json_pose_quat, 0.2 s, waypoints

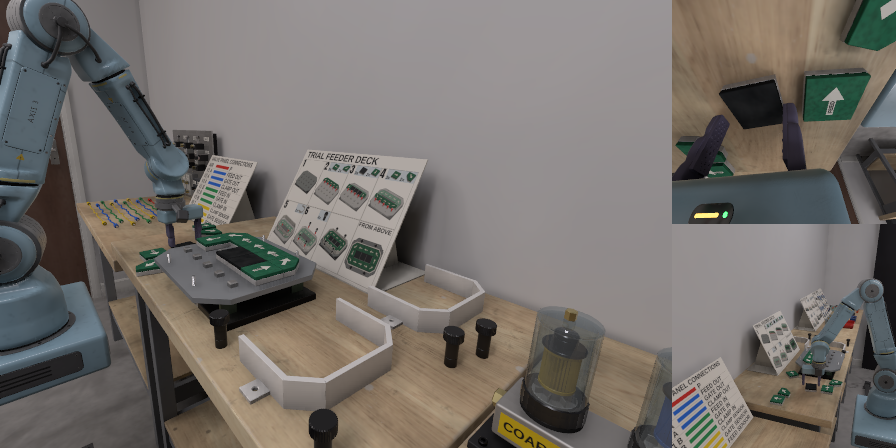R 370 59 36, -1 0 -100, -98 -19 1, 63. Base. Camera 115 -850 315, 64 72 -26, 75 -66 2
{"arm": {"position": [0.370, 0.059, 0.036], "rotation": [0.002, 0.772, -0.635, -0.004], "gripper": 0.063}, "base": [0.000, 0.000, 0.000]}

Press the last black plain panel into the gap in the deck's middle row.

{"arm": {"position": [0.370, 0.058, 0.024], "rotation": [0.002, 0.772, -0.635, -0.003]}}
